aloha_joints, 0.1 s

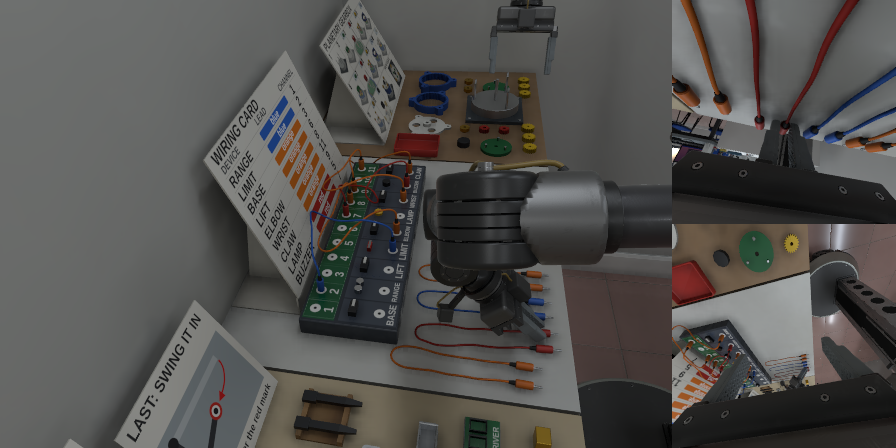R joints 144 75 -132 123 -73 34 51, 380 -391 244, 0 42 -91, -100 0 0, 100. L joints 91 12 -127 99 -55 39 -2, 336 124 16, -68 -4 -73, 6 -100 0, 13. Torso joints 710. Base. Camera 469 762 739, 23 -75 -63, -97 -23 -8
[1.596, 0.207, -2.217, 1.725, -0.957, 0.679, -0.033, 0.12, 2.516, 1.304, -2.299, 2.138, -1.272, 0.592, 0.890, 0.91, 0.710, 0.000, 0.000, 0.000]

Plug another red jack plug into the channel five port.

[1.596, 0.207, -2.217, 1.727, -0.957, 0.677, -0.031, 0.00, 2.516, 1.303, -2.298, 2.139, -1.272, 0.592, 0.891, 0.91, 0.710, 0.000, 0.000, 0.000]
